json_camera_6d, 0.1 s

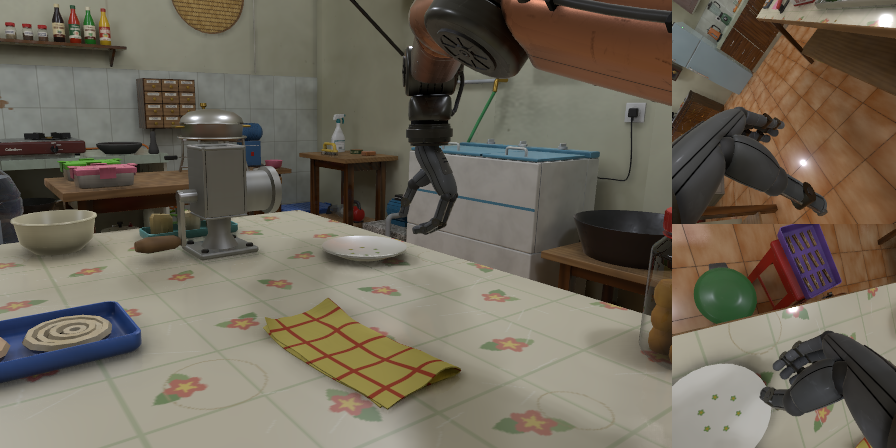R 119 -9 822, -50 74 45, 70 65 -29, 22, tips 13 22 104, 18 57 105, 3 56 105, -11 57 102. L -58 125 -206, -1 98 21, 82 -11 56, 81, tips 13 10 103, 18 -89 104, 3 -89 105, -11 -90 102. Camera 232, 1 -98 -21
{"right": {"position": [0.119, -0.009, 0.822], "rotation": [0.506, -0.171, 0.845, 0.703, 0.650, -0.289], "gripper": 0.022, "thumb": [0.013, 0.022, 0.104], "index": [0.018, 0.057, 0.105], "middle": [0.003, 0.056, 0.105], "ring": [-0.011, 0.057, 0.102]}, "left": {"position": [-0.058, 0.125, -0.206], "rotation": [-0.569, -0.176, 0.803, 0.822, -0.115, 0.558], "gripper": 0.081, "thumb": [0.013, 0.010, 0.103], "index": [0.018, -0.089, 0.104], "middle": [0.003, -0.089, 0.105], "ring": [-0.011, -0.090, 0.102]}}

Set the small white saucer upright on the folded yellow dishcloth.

{"right": {"position": [0.118, -0.006, 0.823], "rotation": [0.504, -0.173, 0.846, 0.705, 0.649, -0.287], "gripper": 0.022, "thumb": [0.013, 0.022, 0.104], "index": [0.018, 0.057, 0.105], "middle": [0.003, 0.056, 0.105], "ring": [-0.011, 0.058, 0.102]}, "left": {"position": [-0.058, 0.125, -0.206], "rotation": [-0.569, -0.176, 0.803, 0.822, -0.115, 0.558], "gripper": 0.081, "thumb": [0.013, 0.010, 0.103], "index": [0.018, -0.089, 0.104], "middle": [0.003, -0.089, 0.105], "ring": [-0.011, -0.090, 0.102]}}
